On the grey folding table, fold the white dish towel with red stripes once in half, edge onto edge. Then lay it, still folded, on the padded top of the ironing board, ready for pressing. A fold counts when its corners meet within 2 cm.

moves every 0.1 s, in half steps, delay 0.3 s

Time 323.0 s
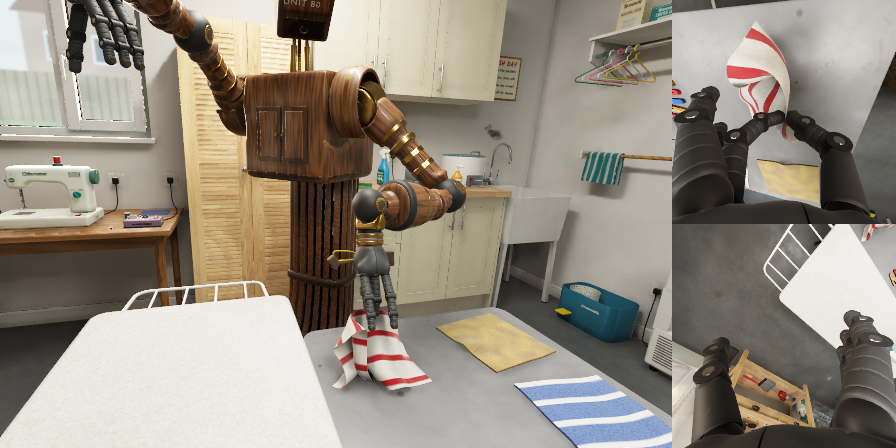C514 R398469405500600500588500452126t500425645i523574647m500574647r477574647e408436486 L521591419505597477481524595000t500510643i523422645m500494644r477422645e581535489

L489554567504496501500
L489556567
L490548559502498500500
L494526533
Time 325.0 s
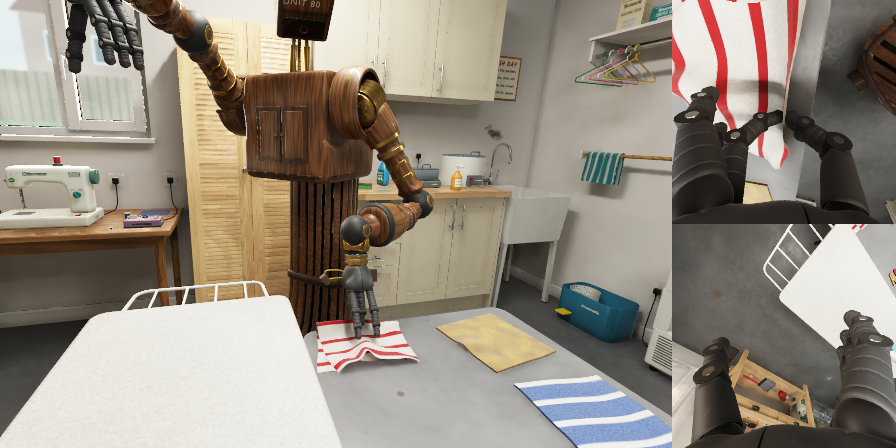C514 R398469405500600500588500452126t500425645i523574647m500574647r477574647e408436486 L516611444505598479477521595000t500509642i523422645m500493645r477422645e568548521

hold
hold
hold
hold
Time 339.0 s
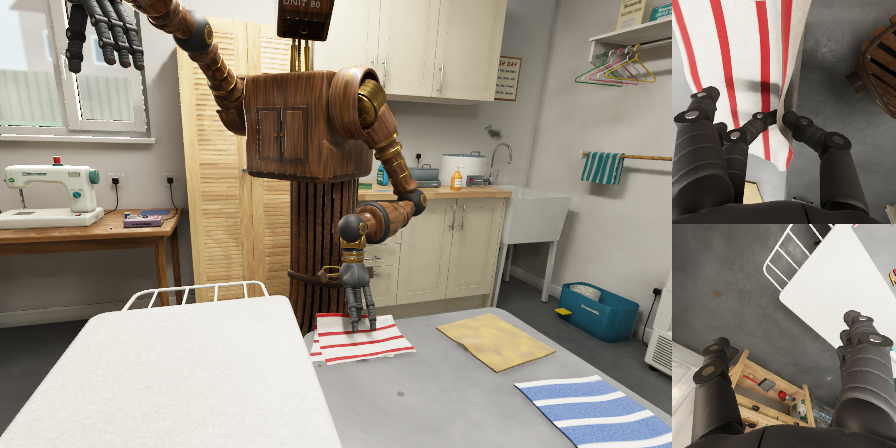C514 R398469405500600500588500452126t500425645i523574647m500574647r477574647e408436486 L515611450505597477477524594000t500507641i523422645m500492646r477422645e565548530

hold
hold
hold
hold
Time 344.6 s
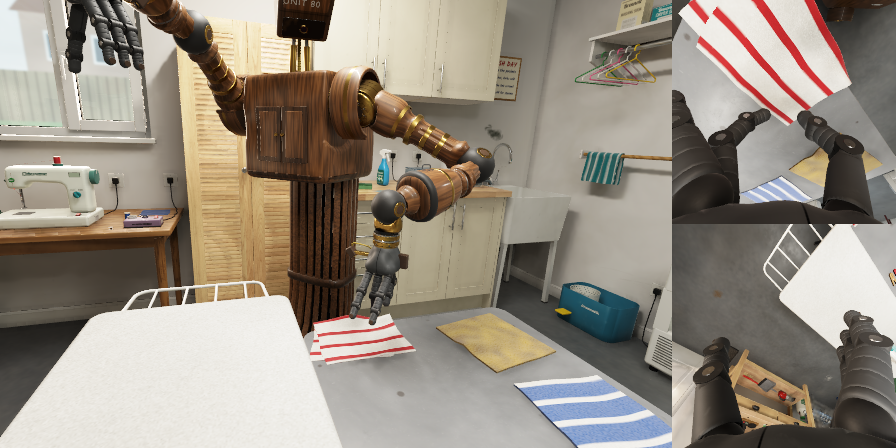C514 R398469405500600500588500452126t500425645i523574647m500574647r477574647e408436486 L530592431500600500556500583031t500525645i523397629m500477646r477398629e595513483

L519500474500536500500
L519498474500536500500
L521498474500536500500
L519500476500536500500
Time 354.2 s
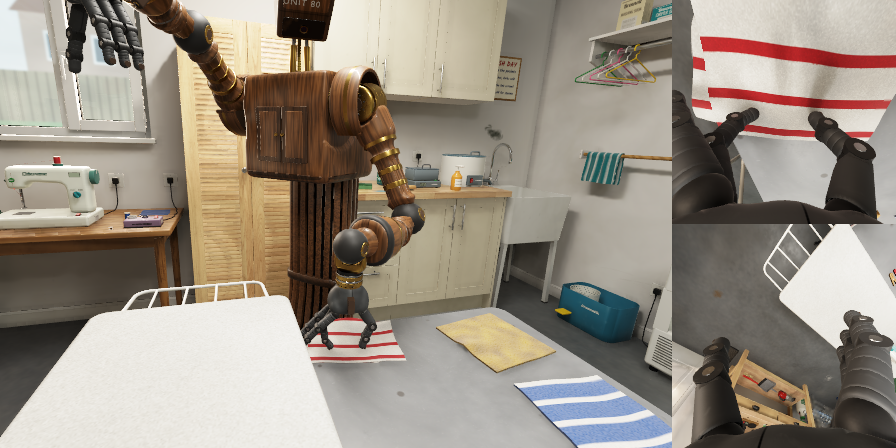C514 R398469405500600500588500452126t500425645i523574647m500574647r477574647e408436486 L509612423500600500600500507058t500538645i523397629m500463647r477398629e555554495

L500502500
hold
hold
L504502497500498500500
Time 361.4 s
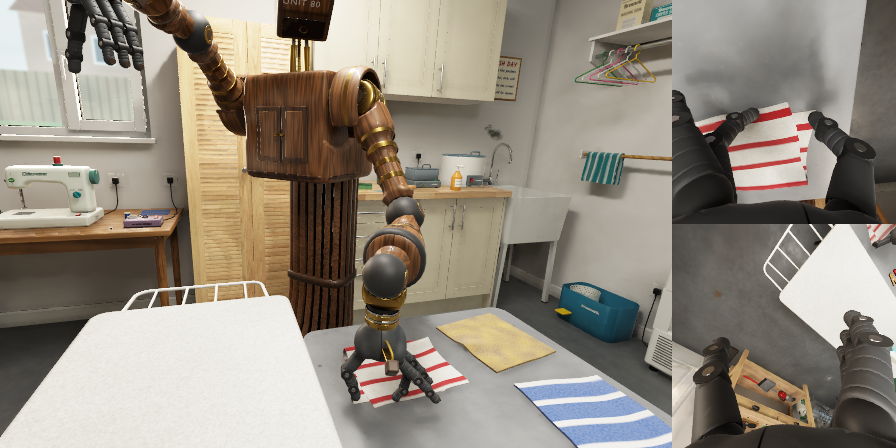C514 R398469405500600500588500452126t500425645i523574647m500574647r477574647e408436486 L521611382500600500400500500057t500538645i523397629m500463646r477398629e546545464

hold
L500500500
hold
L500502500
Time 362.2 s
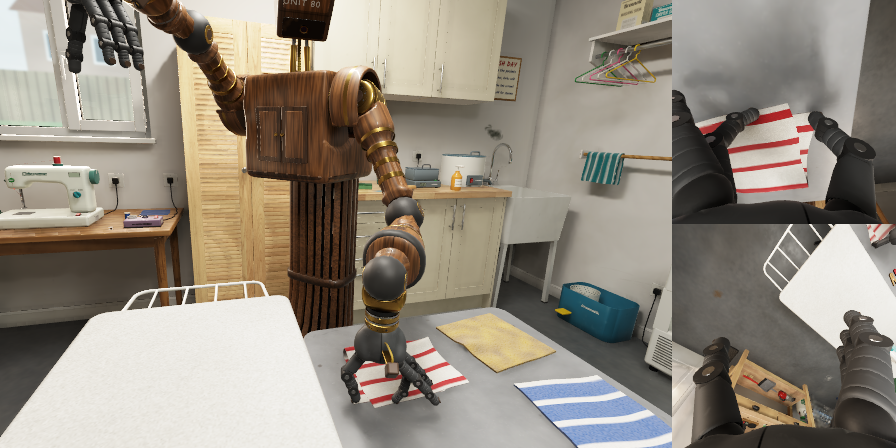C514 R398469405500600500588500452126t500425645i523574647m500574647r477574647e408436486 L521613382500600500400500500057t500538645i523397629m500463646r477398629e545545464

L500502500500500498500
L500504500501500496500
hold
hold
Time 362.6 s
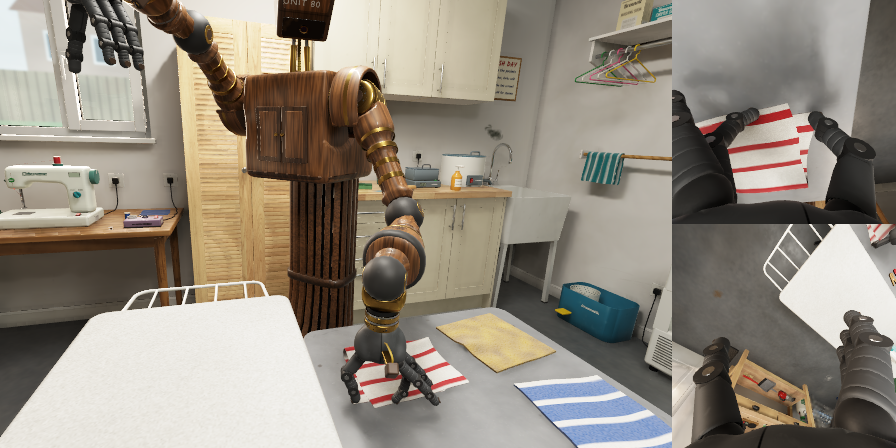C514 R398469405500600500588500452126t500425645i523574647m500574647r477574647e408436486 L521613382500600500400500500057t500538645i523397629m500463646r477398629e545545464

Lm500500501
Lt500501500
hold
hold
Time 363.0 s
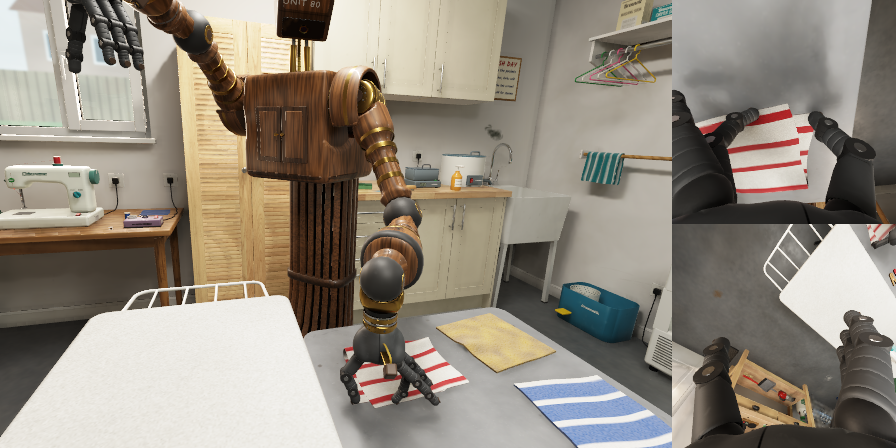C514 R398469405500600500588500452126t500425645i523574647m500574647r477574647e408436486 L521613382501600500400501500057t500538645i523397629m500463646r477398629e544545464

Lt500498500m500503500
L496504501500502500500t500489500m500511500
L492504501t500488500m500512500
L490504501500502500500t500493499m500507499
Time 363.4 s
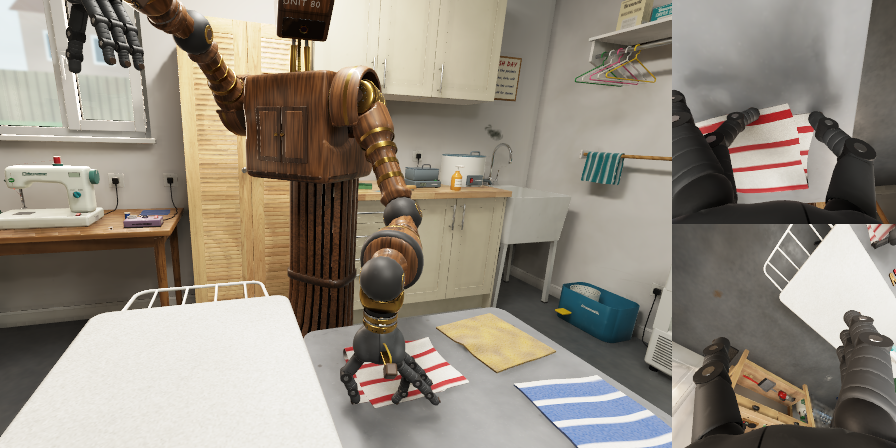C514 R398469405500600500588500452126t500425645i523574647m500574647r477574647e408436486 L521613382502600500400502500057t500539645i523397629m500463647r477398629e544545464

L490504501500504500500t500484496i500504503m500524493r500503503
L492504501t500473490i500506505m500540481r500505505
L494504501t500469487i500506505m500543476r500506505
L494500499500502500500t500507503i500497497m500484506r500498498
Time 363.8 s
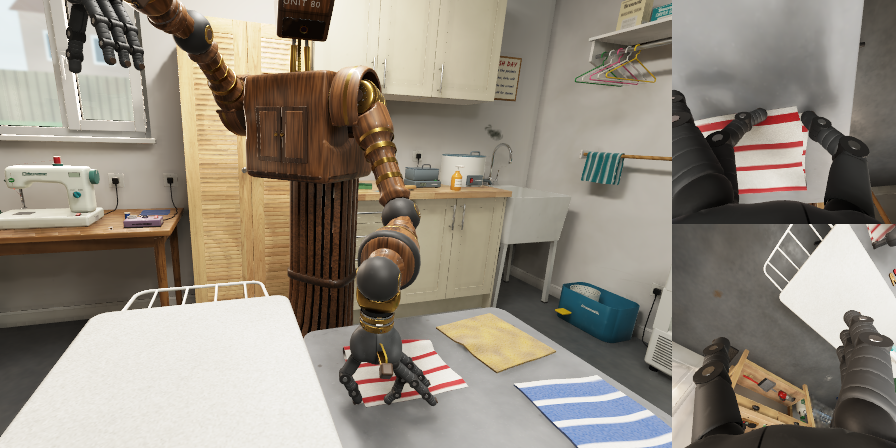C514 R398469405500600500588500452126t500425645i523574647m500574647r477574647e408436486 L519613382502600500400502501038t500529644i523397629m500473646r477398629e543546464

L494500499i500495496
L502498502500498500500
Lt500510504
Lt500506502m500492502
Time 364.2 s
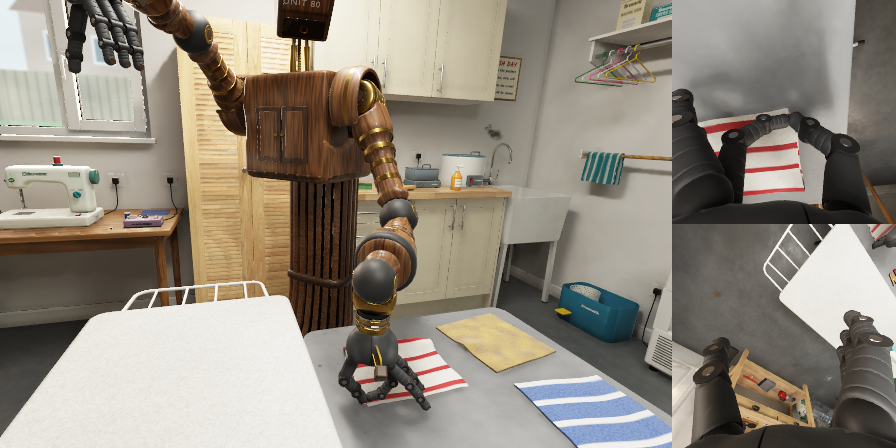C514 R398469405500600500588500452126t500425645i523574647m500574647r477574647e408436486 L518614382502600500400502503004t500515641i523401632m500494640r477401632e542546464

Lt500505501m500494502
Lt500506501
hold
L502496502
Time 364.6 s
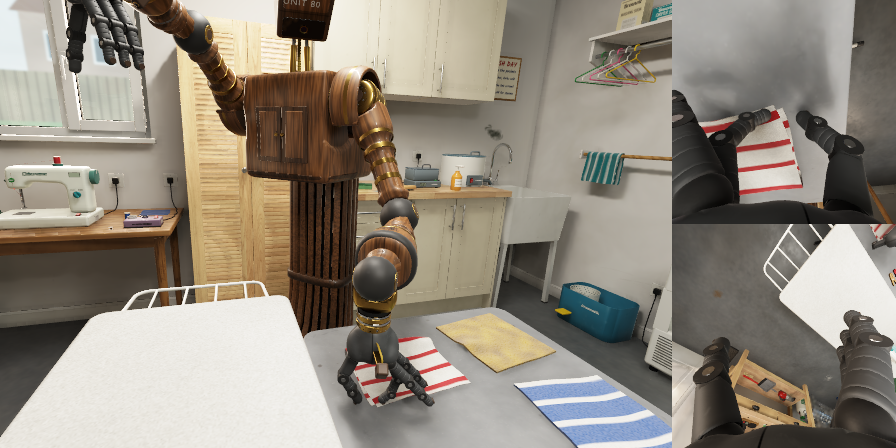C514 R398469405500600500588500452126t500425645i523574647m500574647r477574647e408436486 L518613382502600500400502502029t500524645i523397629m500477646r477398629e542546464

L502478502
L511462507500498500500t500499500m500499501
L531456524500492500500t500498500m500502500
L549464543500486502500t500497499
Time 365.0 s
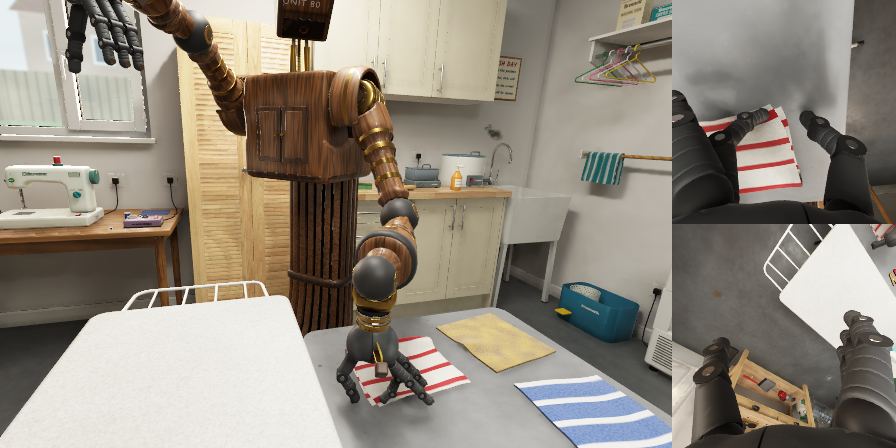C514 R398469405500600500588500452126t500425645i523574647m500574647r477574647e408436486 L518612382502600500400502502037t500528645i523397629m500474647r477398629e542546464

L562478554500484502500m500502499
L569488559500482502500
L571492559502482502500t500499500
L569494559502482502500
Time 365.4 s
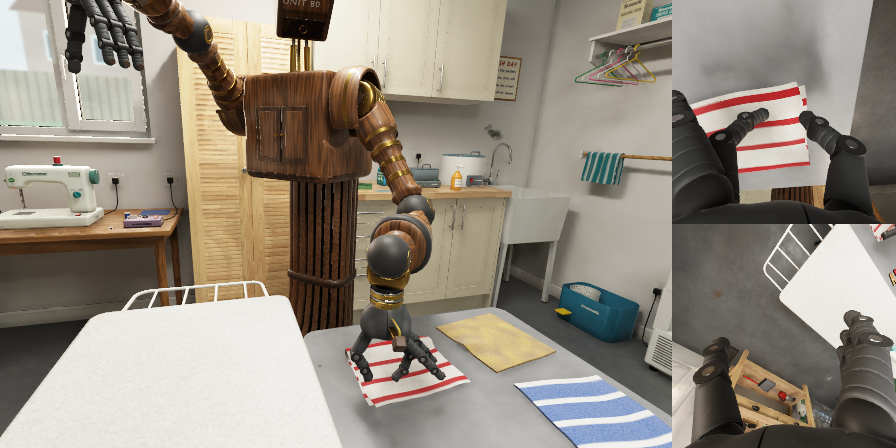C514 R398469405500600500588500452126t500425645i523574647m500574647r477574647e408436486 L526604389501600500400501495034t500527645i523397629m500475647r477398629e554544468

L569498559502482502500
L565504559500482502500
L561510558500484500500
L552514551502488500500
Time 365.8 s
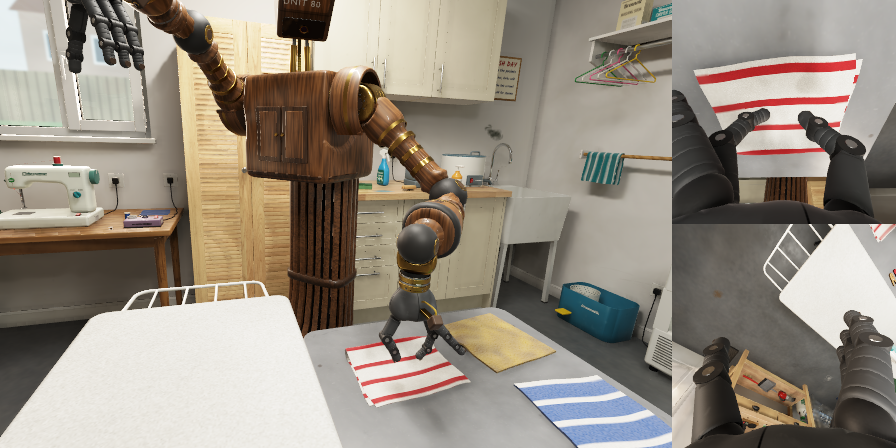C514 R398469405500600500588500452126t500425645i523574647m500574647r477574647e408436486 L541603402501600500402500481032t500526645i523397629m500476647r477398629e577534477

L539514539502492500500
L525510525
L513504512500498500500
hold
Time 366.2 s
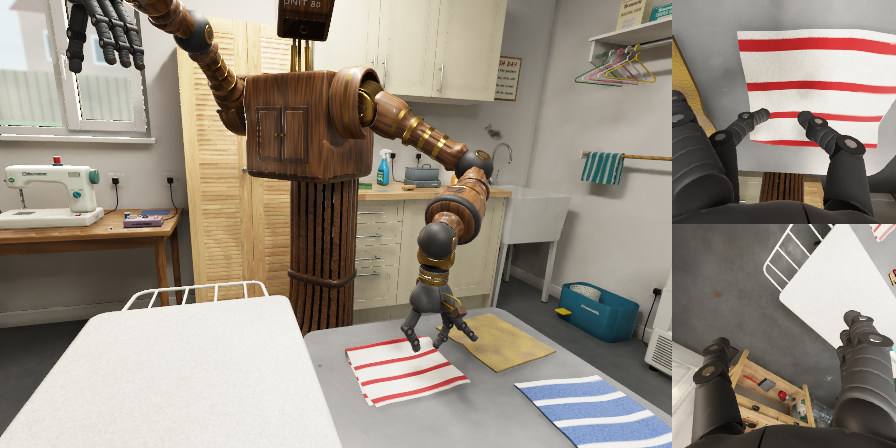C514 R398469405500600500588500452126t500425645i523574647m500574647r477574647e408436486 L553605414500600500404500471032t500525645i523397629m500476647r477398629e593515481

hold
hold
L500512500
L500524500502500498500
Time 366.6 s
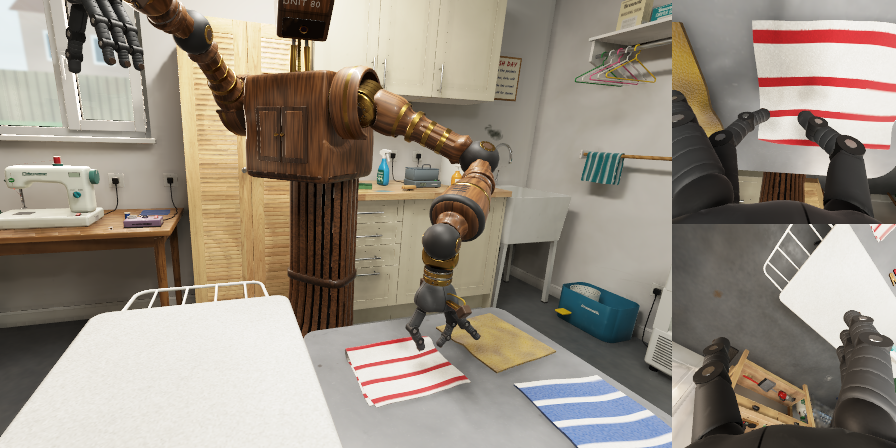C514 R398469405500600500588500452126t500425645i523574647m500574647r477574647e408436486 L555606416500600500405500469032t500525645i523397629m500476647r477398629e596509481

L498526500
L498522500500500498500
L500514500
hold
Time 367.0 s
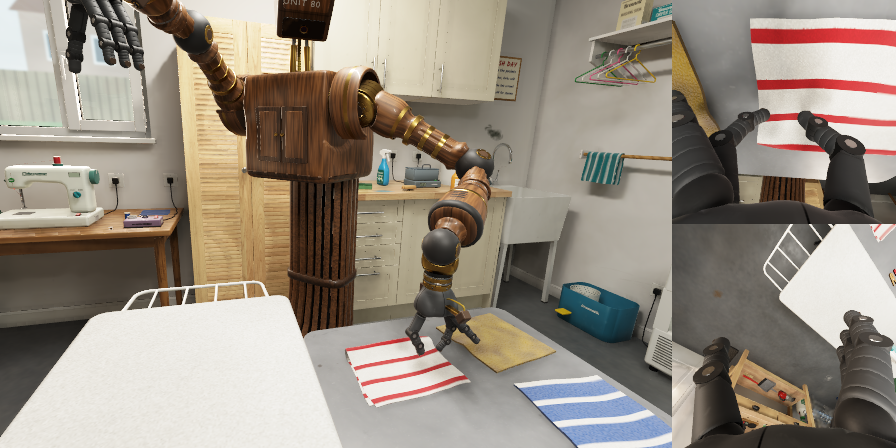C514 R398469405500600500588500452126t500425645i523574647m500574647r477574647e408436486 L555609416501600501405501469032t500525645i523397629m500476647r477398629e595514483

hold
hold
L500500502500498498500
L498502502
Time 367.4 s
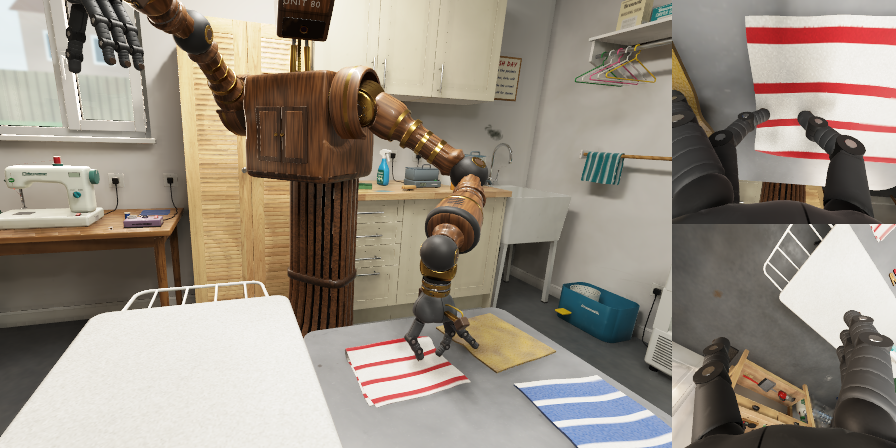C514 R398469405500600500588500452126t500425645i523574647m500574647r477574647e408436486 L555612416502600501405502469032t500525645i523397629m500476647r477398629e592519484

L498504500
hold
L502502500
hold
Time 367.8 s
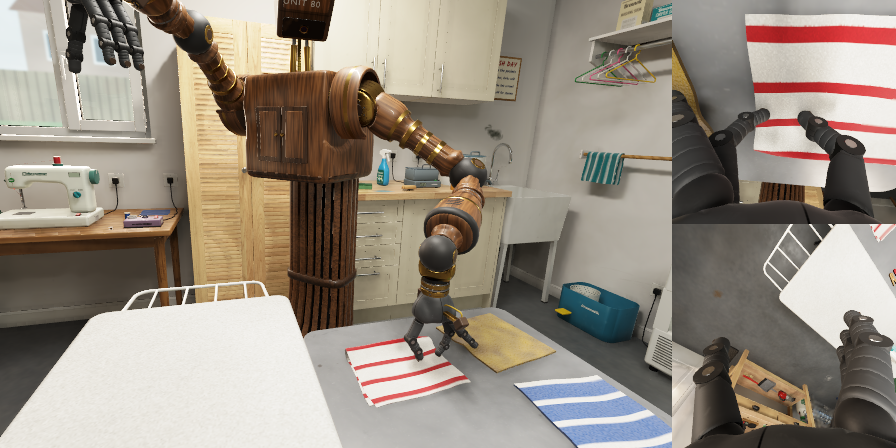C514 R398469405500600500588500452126t500425645i523574647m500574647r477574647e408436486 L555612416502600501405503468032t500525645i523397629m500476647r477398629e592520485

L500502500
L500504502
hold
hold
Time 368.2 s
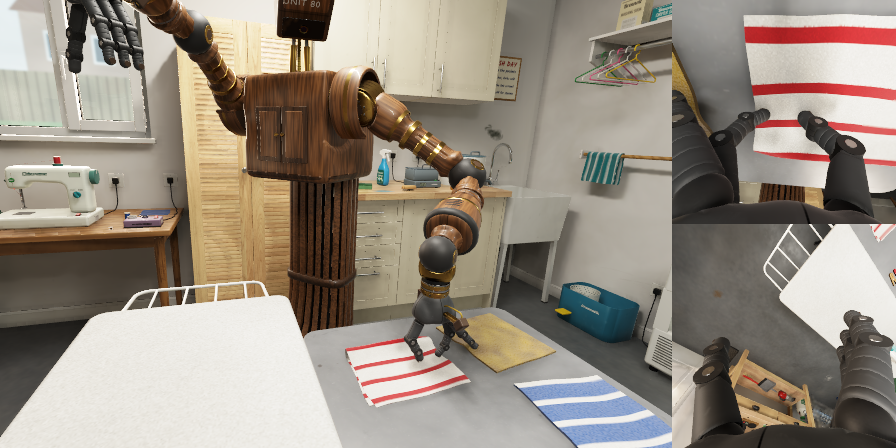C514 R398469405500600500588500452126t500425645i523574647m500574647r477574647e408436486 L555613416502600501405503468032t500525645i523397629m500476646r477398629e591521485

Lt500496500m500504500
hold
L502504500t500496500m500504500
Lt500496500m500504500
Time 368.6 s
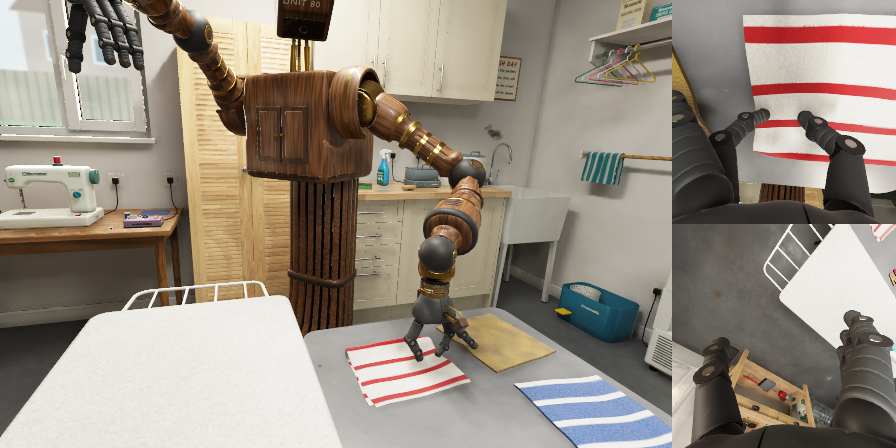C514 R398469405500600500588500452126t500425645i523574647m500574647r477574647e408436486 L555613416503600501405503468032t500525645i523397629m500476646r477398629e591521485

Lt500496500m500504500
Lt500496500
Lt500496500m500504500
Lt500495500
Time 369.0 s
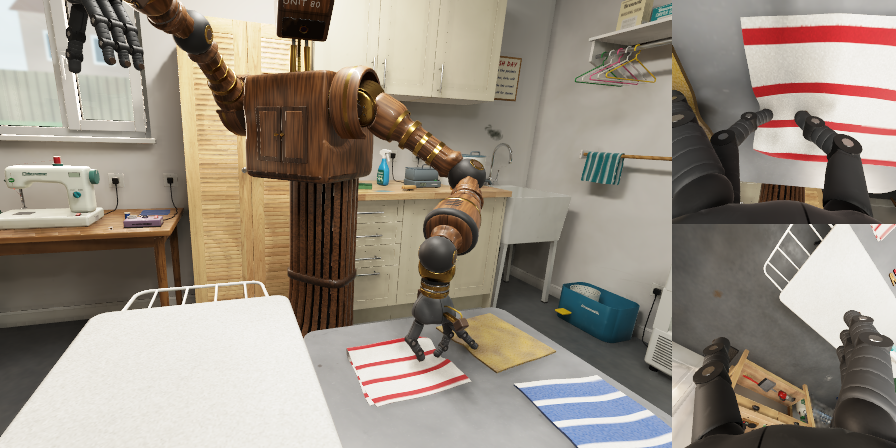C514 R398469405500600500588500452126t500425645i523574647m500574647r477574647e408436486 L555613416503600501405503468024t500521645i523397629m500480646r477398629e591521485

Lm500504500
Lt500495500m500500501
Lt500495500
Lt500494500
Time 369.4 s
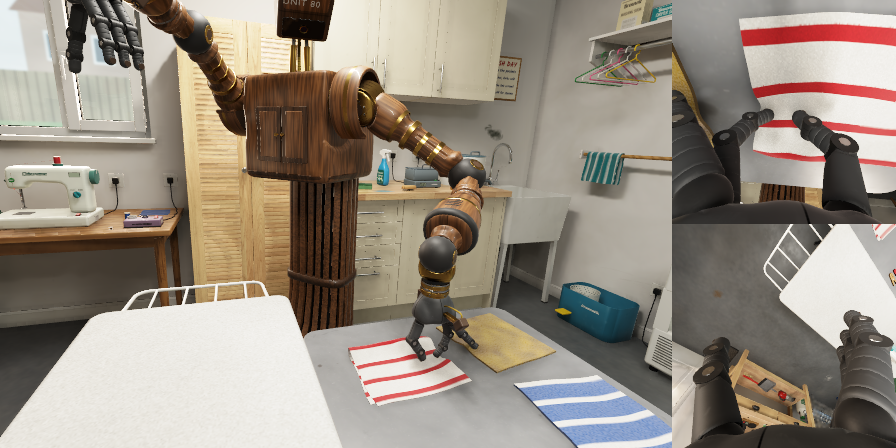C514 R398469405500600500588500452126t500425645i523574647m500574647r477574647e408436486 L555613416503600501405503468020t500518645i523397629m500481646r477398629e591521485

Lt500494500
Lt500494500
Lt500493499
Lt500495498m500507498r500500501
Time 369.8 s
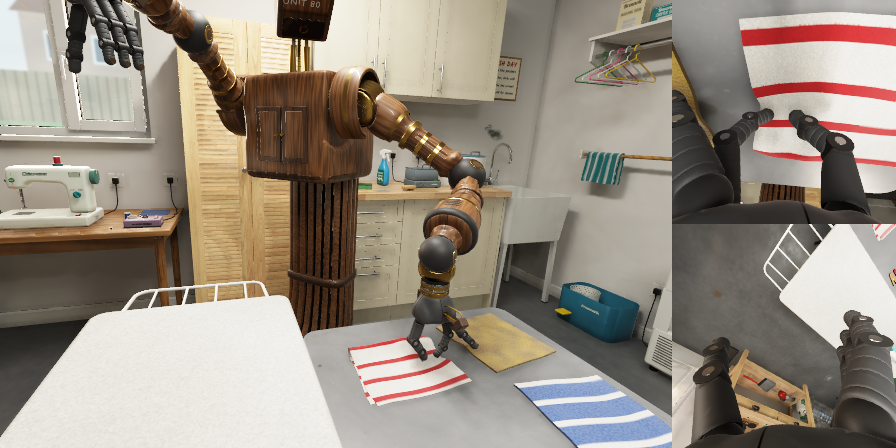C514 R398469405500600500588500452126t500425645i523574647m500574647r477574647e408436486 L555613416503600501405503468016t500514645i523397629m500480647r477398629e591521485

L502504502t500489495i500503503m500517494r500505504
Lt500484492i500506505m500526490r500506505
L502504500t500484492i500508506m500522490r500508507
Lt500488494i500506505m500515493r500505504
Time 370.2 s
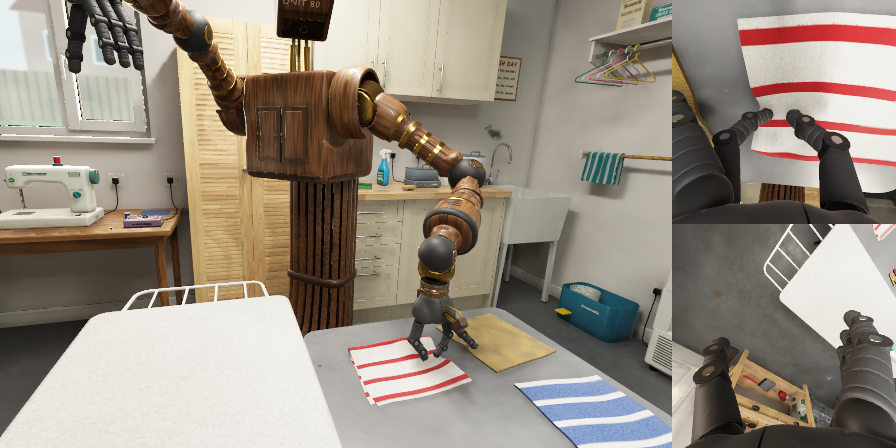C514 R398469405500600500588500452126t500425645i523574647m500574647r477574647e408436486 L555612416503600501405503468013t500512646i523397629m500481647r477397629e591521485

Li500506505m500515493r500504503
Lt500500502i500493494m500498503r500491492
hold
Lt500499502m500500503
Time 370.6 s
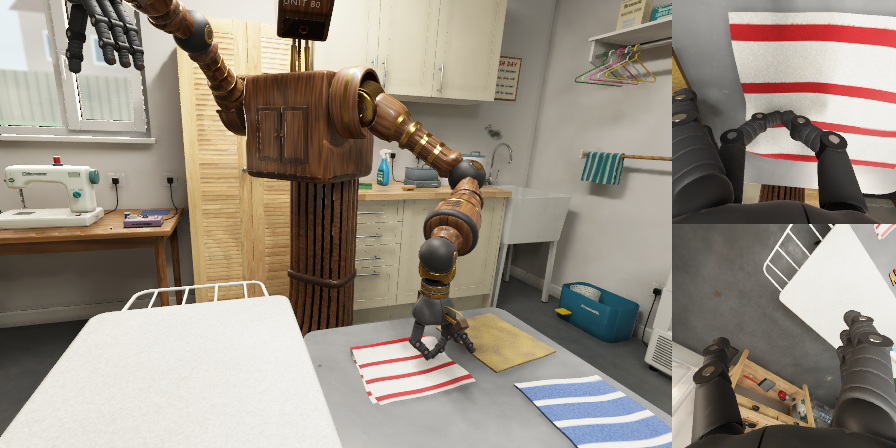C514 R398469405500600500588500452126t500425645i523574647m500574647r477574647e408436486 L555613416502600501405503468000t500505643i523405635m500492643r477407637e591521485

Lt500497501m500502501
Lm500503501
L500502500t500510500m500497501
L500494500t500522499m500487500
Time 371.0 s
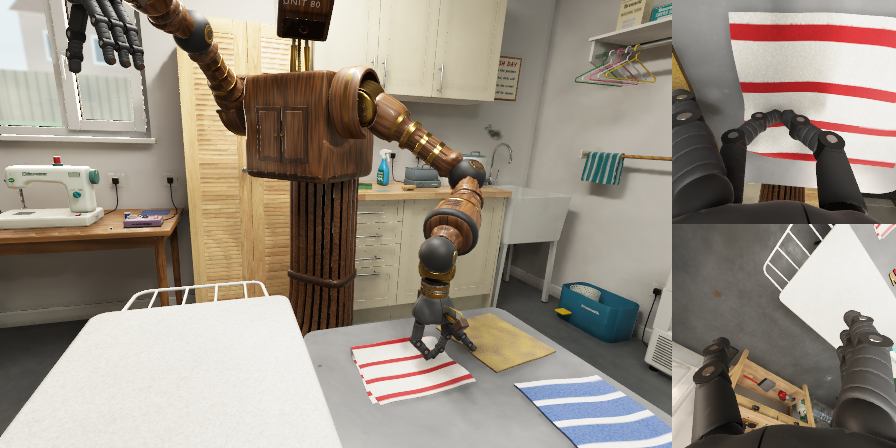C514 R398469405500600500588500452126t500425645i523574647m500574647r477574647e408436486 L555613416503600501405503468000t500505645i523401633m500491646r477402634e591521485

L502490502t500530498m500475500r500498498
L506490503t500530499m500470499
L506494503500500502500t500522500m500478500r500495496
L506496503m500489500
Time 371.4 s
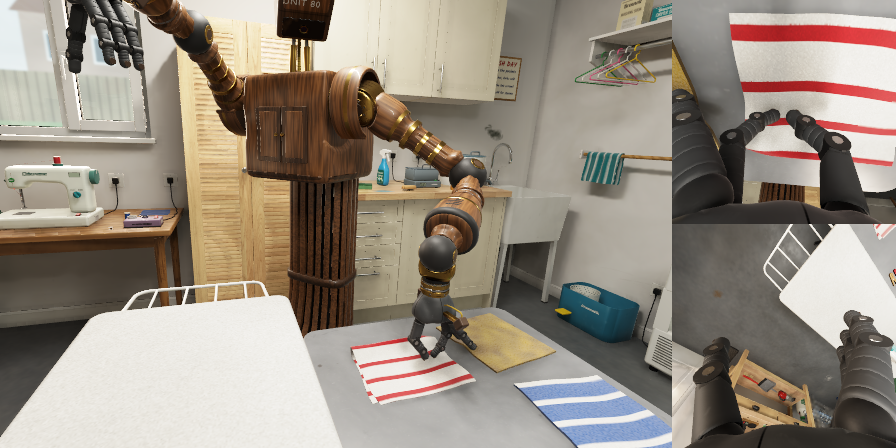C514 R398469405500600500588500452126t500425645i523574647m500574647r477574647e408436486 L555612416503600501405503468014t500516645i523401632m500484647r477402633e591520485

L510498503500500502500m500497500
L510498501
L508496501498500502500t500501500r500498498
L508498503498500504500
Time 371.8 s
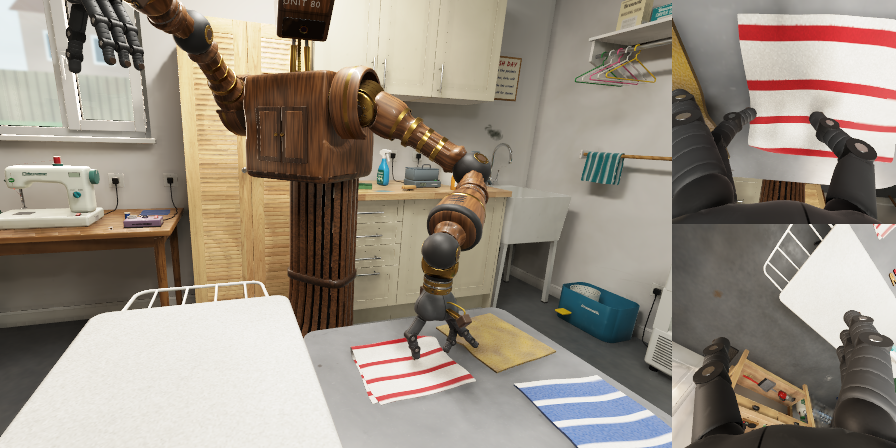C514 R398469405500600500588500452126t500425645i523574647m500574647r477574647e408436486 L556611417502600501405502468063t500541645i523401632m500460647r477400631e593516484

L507498505
L509498505500500502500r500497498
L508496503
L506500501r500498498
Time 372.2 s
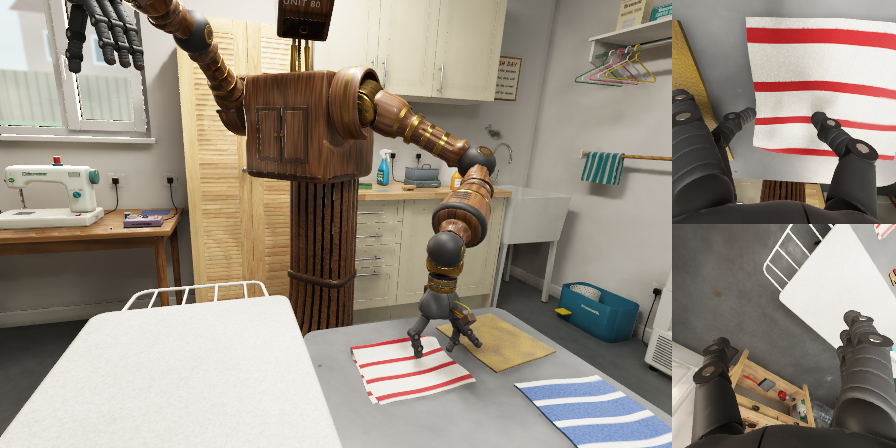C514 R398469405500600500588500452126t500425645i523574647m500574647r477574647e408436486 L558611417500600500405500468064t500542645i523401632m500460647r477399631e596512483

L502502500
L500502500
L500502500
L500504502
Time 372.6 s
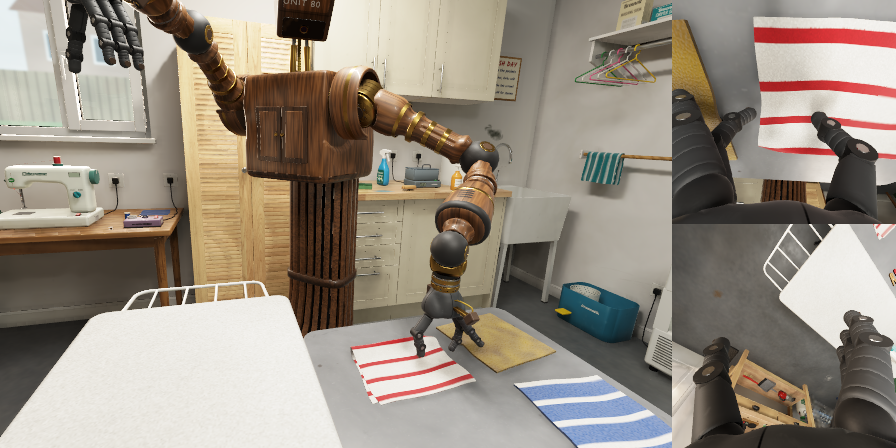C514 R398469405500600500588500452126t500425645i523574647m500574647r477574647e408436486 L560610417499600500405499468064t500542645i523401632m500460647r477397629e597509482

L500504502
L500504500
hold
L500502500
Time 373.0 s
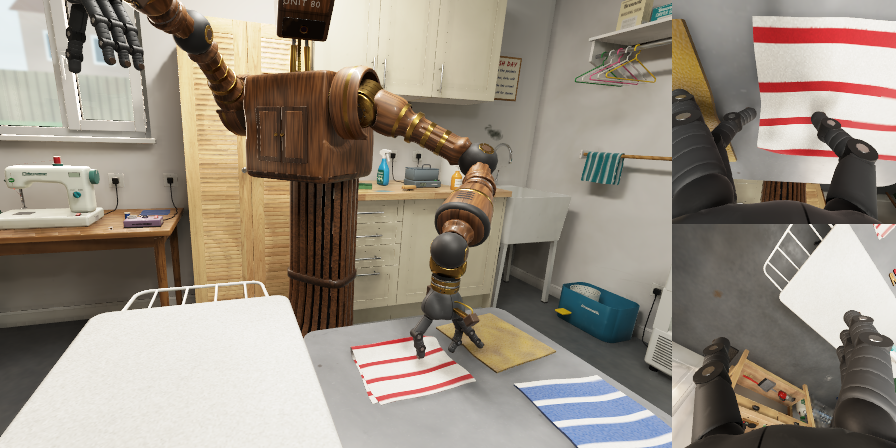C514 R398469405500600500588500452126t500425645i523574647m500574647r477574647e408436486 L560611418499600500405499468064t500542645i523401632m500460647r477397629e597510483

L500502500
hold
hold
hold
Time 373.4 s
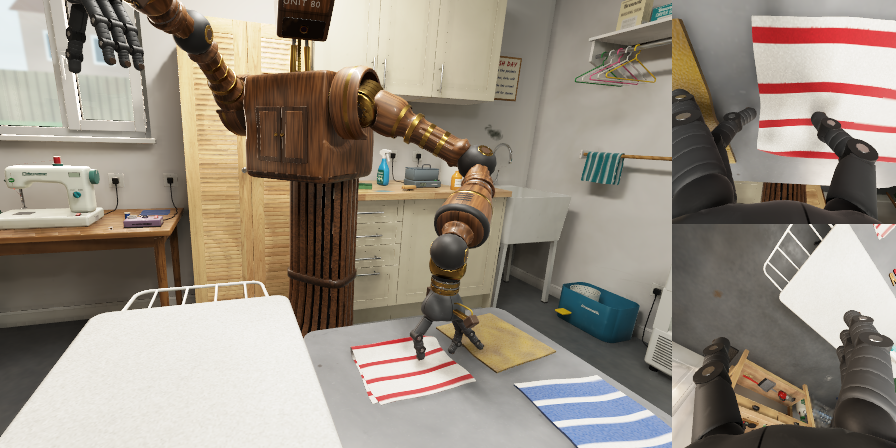C514 R398469405500600500588500452126t500425645i523574647m500574647r477574647e408436486 L560612417499600500405499468064t500542645i523401632m500460647r477397629e596511483

L500502500
L500506502
L500506502
L500504500
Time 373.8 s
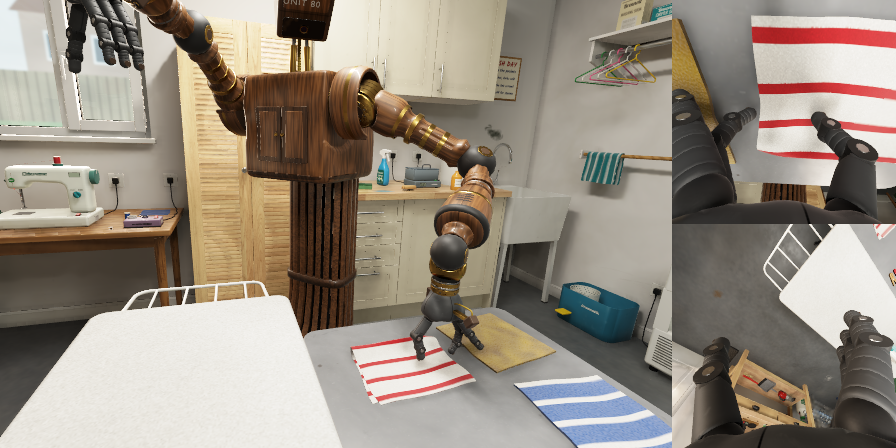C514 R398469405500600500588500452126t500425645i523574647m500574647r477574647e408436486 L560612417499600500405499468064t500542645i523401632m500460647r477397629e596512483

hold
hold
hold
hold
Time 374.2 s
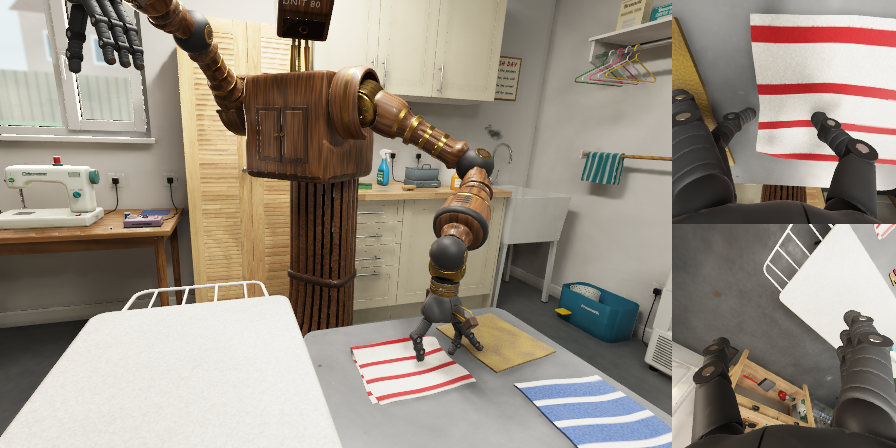C514 R398469405500600500588500452126t500425645i523574647m500574647r477574647e408436486 L560613418499600500405499468065t500542645i523401632m500459646r477397629e595513484

Lt500501500
Lm500500501
hold
hold
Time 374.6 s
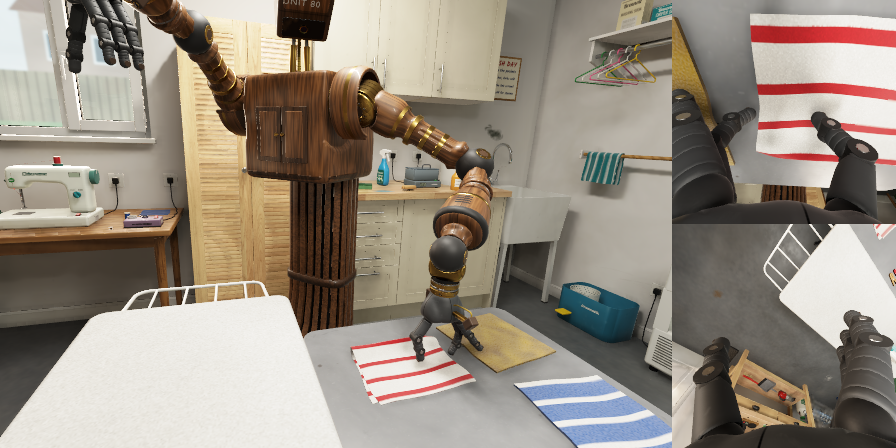C514 R398469405500600500588500452126t500425645i523574647m500574647r477574647e408436486 L560613418499600500405499468065t500542645i523401632m500459646r477397629e595513484

L500504500t500495500m500505500
hold
L498504500
L496504499t500495500m500505500
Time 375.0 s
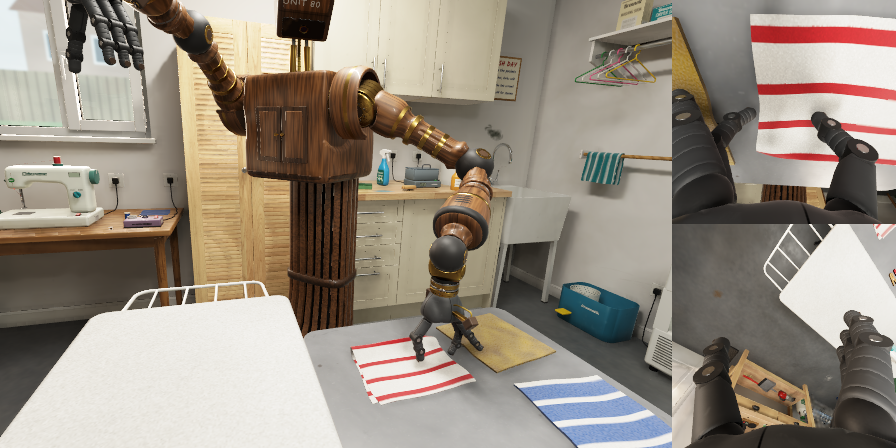C514 R398469405500600500588500452126t500425645i523574647m500574647r477574647e408436486 L560613417500600500405500468065t500542645i523401632m500459647r477397629e595513484

L496504499t500495500m500505500
L496502499t500495500
L496504499t500495500m500505500
L496504499t500495500m500505500
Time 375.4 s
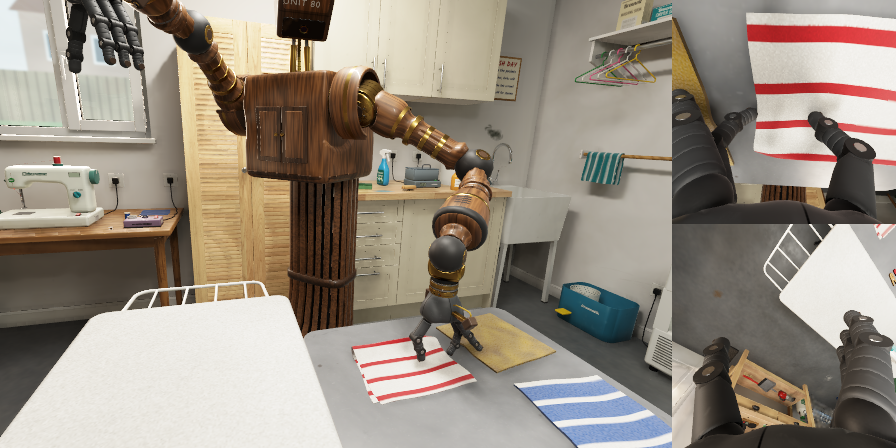C514 R398469405500600500588500452126t500425645i523574647m500574647r477574647e408436486 L559613417500600500405499468058t500537645i523401632m500462646r477397629e595514484

L496502499t500495500
L496502499t500495500m500505500
L496504499t500495500m500505500
L496504499t500495500
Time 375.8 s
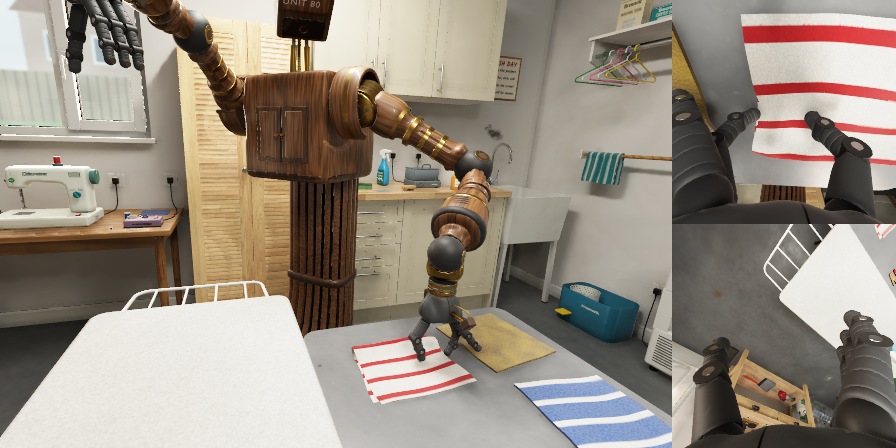C514 R398469405500600500588500452126t500425645i523574647m500574647r477574647e408436486 L558613417499600500405499468050t500533645i523401632m500465646r477397629e595515484

Lt500495500m500505500
L498502500t500495500
L496502499t500495500m500505500
Lt500495500m500505500
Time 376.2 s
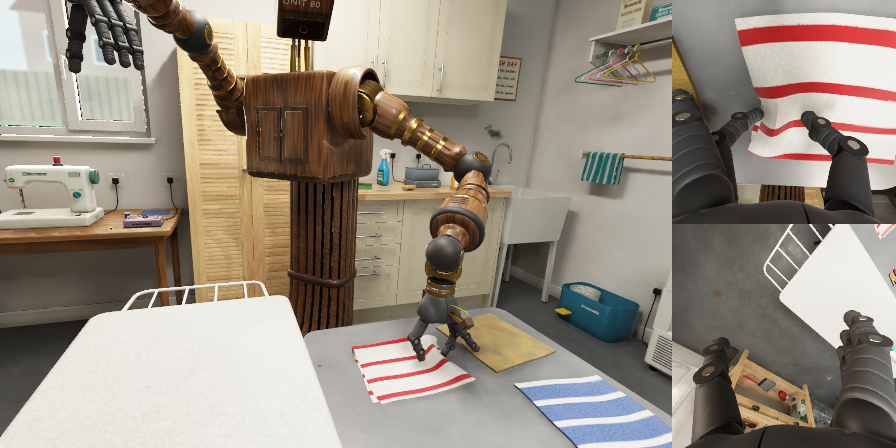C514 R398469405500600500588500452126t500425645i523574647m500574647r477574647e408436486 L557613417499600499405499468042t500529645i523401632m500469646r477397629e594516484

L498504502t500495500
L498504502t500495500m500505500
L498502500t500495500m500505500
L496502499t500495500m500505500
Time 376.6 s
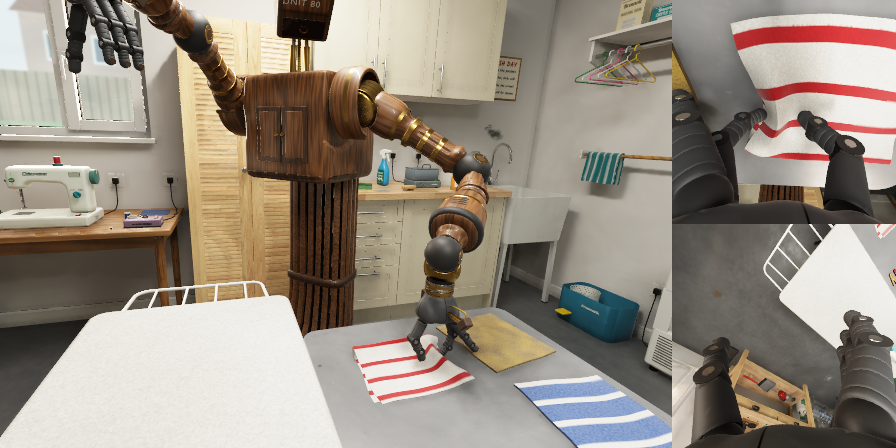C514 R398469405500600500588500452126t500425645i523574647m500574647r477574647e408436486 L556613416499600499405499468034t500525645i523401632m500473646r477397629e594517484

Lt500495500m500505500
Lt500495500m500505500
Lt500495500m500505500
Lt500495500m500505500
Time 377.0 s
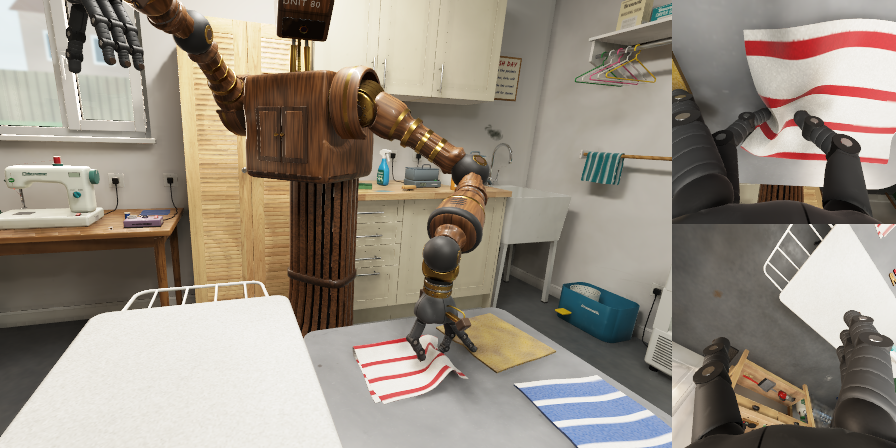C514 R398469405500600500588500452126t500425645i523574647m500574647r477574647e408436486 L555613416499600499405499468025t500520645i523401632m500477647r477397629e593518485

L502504500t500495500m500505500
Lt500495500m500506500
Lt500495500m500506500
Lt500495500m500506500
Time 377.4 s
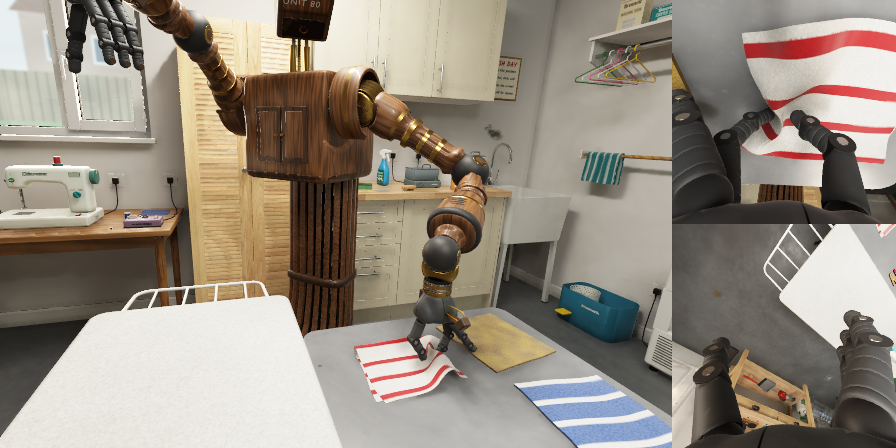C514 R398469405500600500588500452126t500425645i523574647m500574647r477574647e408436486 L555613416499600499405499468017t500516645i523400632m500482647r477397629e593518485

Lt500494500m500507500
Lt500499499m500507499
Lt500500499m500508499
L502506502t500494498m500508497r500501501
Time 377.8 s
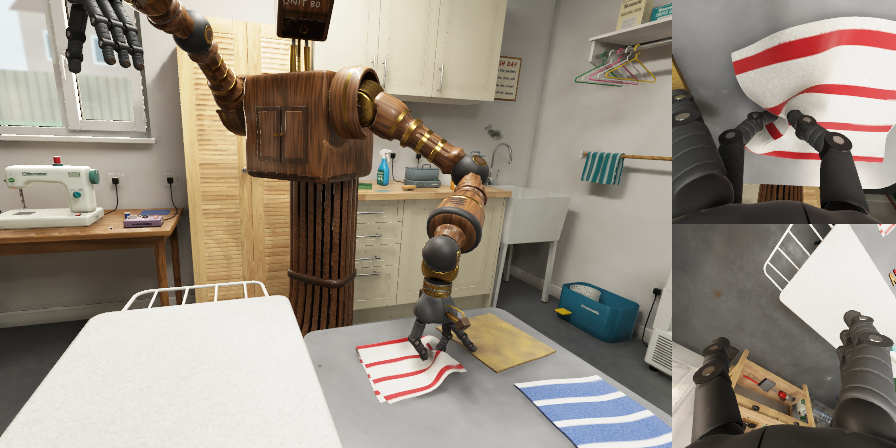C514 R398469405500600500588500452126t500425645i523574647m500574647r477574647e408436486 L555613416499600499405499468009t500512645i523400632m500486648r477397629e593518485

Lt500487495i500500499m500516492r500505505
Lt500482492i500503503m500524487r500506505
Lt500482492i500506504m500524487r500506505
Li500506504r500506505
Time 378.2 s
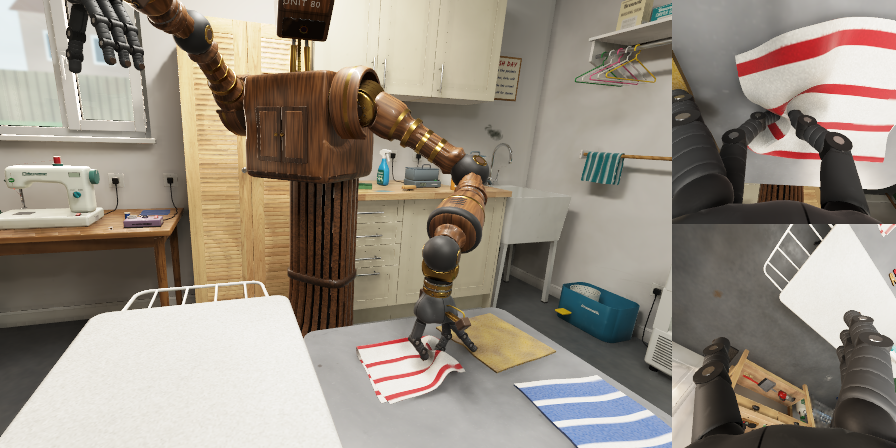C514 R398469405500600500588500452126t500425645i523574647m500574647r477574647e408436486 L555613416499600499405499468006t500513645i523400632m500489647r477397629e593518485

Li500506504r500506505
Li500507504r500507505
Li500507504
L500500502i500507504
